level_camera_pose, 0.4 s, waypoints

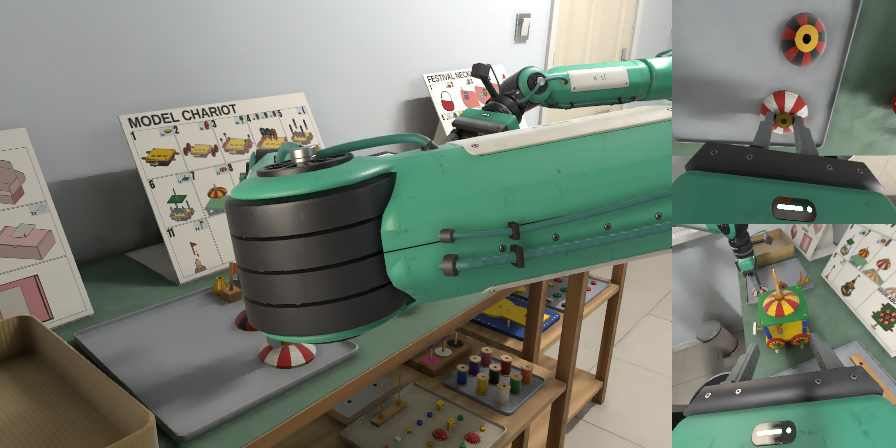R 197 254 1020, -69 54 -49, -58 0 81, 75. L -65 400 708, 0 100 0, 81 0 58, 30. Base. Camera 436, 0 33 94, 100 0 0
R549563505431554451442500581075 L484600427500600500581500558030 B500500500

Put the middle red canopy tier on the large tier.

R549564505431553451442500581075 L484597427500600500581500558000 B501501500
